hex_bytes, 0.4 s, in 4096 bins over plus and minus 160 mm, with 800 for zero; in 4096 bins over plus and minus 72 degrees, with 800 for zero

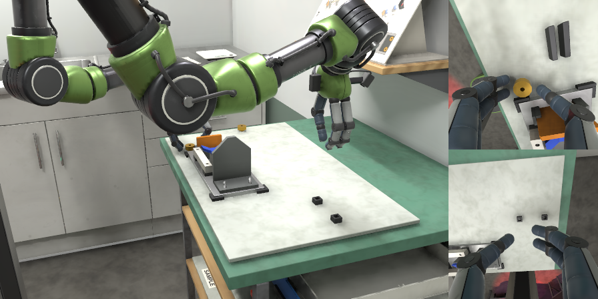R 200 323 852, 0 100 0, 31 0 -95, 27, tips 0 -23 145, 12 21 146, -12 22 146. L -110 458 1187, 0 100 0, 100 0 -6, 40, tips 0 29 145, 12 -28 147, -12 -28 147. Base. Camera 487, -1 37 93, 100 3 0

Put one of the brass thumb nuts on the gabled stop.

800800800800800800C94800800800800800800800800800800800800800800800C2E8007BE8008008438008008427FF800800800
